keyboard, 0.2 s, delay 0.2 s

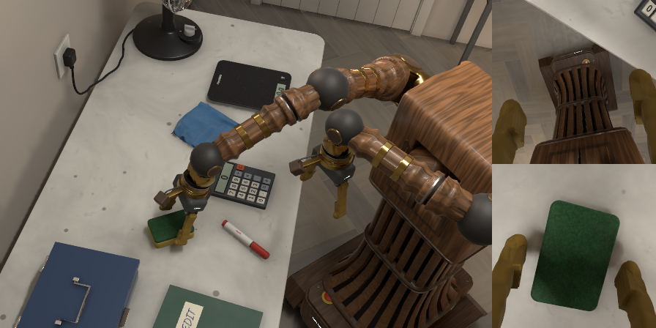R -51 1187 796, -31 94 -14, -40 0 92, 87. L 267 1046 797, 0 100 0, -57 0 82, 100. Camera 1965, 7 77 64, 100 -10 0

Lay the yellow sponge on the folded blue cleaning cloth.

R> a1 x37
